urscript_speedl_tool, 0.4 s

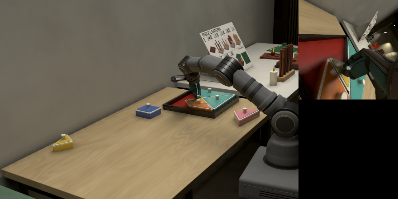R 190 641 1955, 15 99 4, 31 -8 95, 6, tips 12 28 104, 17 44 105, 4 48 105. Base. Camera 1497, -1 31 95, 100 4 0

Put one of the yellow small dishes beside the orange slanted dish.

speedl(in_tool([0.001, -0.001, 0.001, 0.00, -0.04, 0.03]), a=5)
rq_move(243)
set_thumb([0.003, -0.021, 0.007])
set_index([0.001, 0.006, 0.002])
set_middle([-0.001, 0.018, 0.009])
set_base([0.000, 0.000, 0.000])
